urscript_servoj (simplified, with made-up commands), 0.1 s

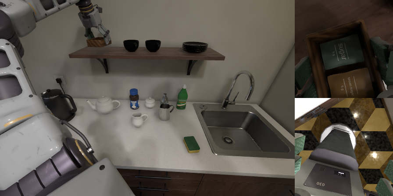R joints 146 17 -88 77 -38 115 -106, 353 8 676, 0 0 -100, 0 -100 0, 112. L joints 14 125 -14 62 118 -83 4, 407 835 546, 33 25 -91, 60 -80 0, 84. Torso joints 462. Camera 84 71 659, 56 63 -54, 75 -67 0
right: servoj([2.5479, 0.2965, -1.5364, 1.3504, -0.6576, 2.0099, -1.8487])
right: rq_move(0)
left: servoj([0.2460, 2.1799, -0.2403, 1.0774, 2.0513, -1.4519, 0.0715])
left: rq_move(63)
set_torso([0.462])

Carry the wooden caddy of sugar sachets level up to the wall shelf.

right: servoj([2.5481, 0.2971, -1.5360, 1.3512, -0.6564, 2.0103, -1.8479])
left: servoj([0.1432, 2.1644, -0.1864, 0.9857, 2.0505, -1.4315, 0.0684])
left: rq_move(85)
